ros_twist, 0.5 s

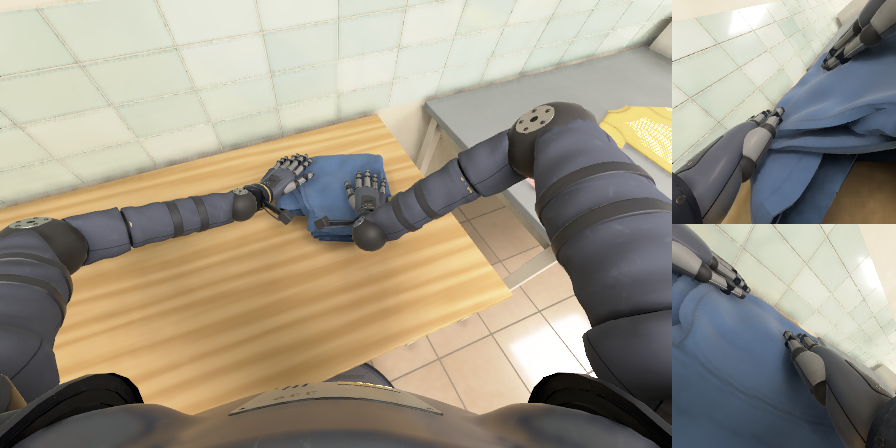R 565 -68 799, 34 -3 -94, 94 -9 34, 30, tips 55 104 74, 27 144 97, 4 153 102, -17 143 101, -40 123 85. L 632 120 793, 36 -18 -91, -81 42 -40, 30, tips 55 -104 74, 26 -145 96, 4 -154 101, -18 -145 97, -40 -123 85. Base. Head 0 57. Camera 120 0 1420, 54 0 -84, 0 -100 0

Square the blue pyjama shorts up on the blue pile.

right_twist: {linear: {x: -0.004, y: 0.001, z: -0.026}, angular: {x: 0.00, y: 0.00, z: 0.00}}
right_gripper: {position: 0.030}
right_thumb: {thumb_x: 0.000, thumb_y: 0.000, thumb_z: 0.000}
right_index: {index_x: 0.000, index_y: 0.000, index_z: 0.000}
right_middle: {middle_x: 0.000, middle_y: 0.000, middle_z: 0.000}
right_ring: {ring_x: -0.002, ring_y: 0.003, ring_z: -0.005}
right_little: {little_x: 0.000, little_y: 0.000, little_z: 0.000}
left_twist: {linear: {x: -0.001, y: 0.000, z: -0.028}, angular: {x: 0.00, y: 0.00, z: 0.00}}
left_gripper: {position: 0.029}
left_thumb: {thumb_x: 0.000, thumb_y: 0.000, thumb_z: 0.000}
left_index: {index_x: 0.001, index_y: 0.004, index_z: 0.003}
left_middle: {middle_x: 0.000, middle_y: 0.000, middle_z: 0.000}
left_ring: {ring_x: 0.000, ring_y: 0.000, ring_z: 0.000}
left_little: {little_x: 0.000, little_y: 0.000, little_z: 0.000}
cmd_vel: {linear: {x: 0.000, y: 0.000}, angular: {z: 0.000}}
head: {pan: 0.00, tilt: 0.00}
